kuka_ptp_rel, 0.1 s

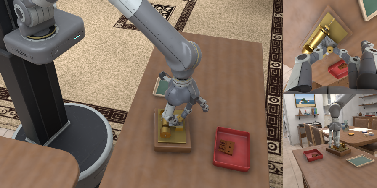R joints 11 45 15 84 -24 59 -79, 712 3 92, 3 6 -100, 37 93 7, 18, tips 0 -21 175, 30 103 173, 0 20 178, -30 99 175. Torso joints 731. Camera 977 -684 898, -38 61 -69, 85 53 0

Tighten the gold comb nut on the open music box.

PTP_REL {A1 -0.53, A2 -0.18, A3 -0.66, A4 0.17, A5 0.46, A6 -0.23, A7 2.52}
GRIP(2.2)
SET_ring({ring_x 0.0, ring_y -1.1, ring_z 0.3})
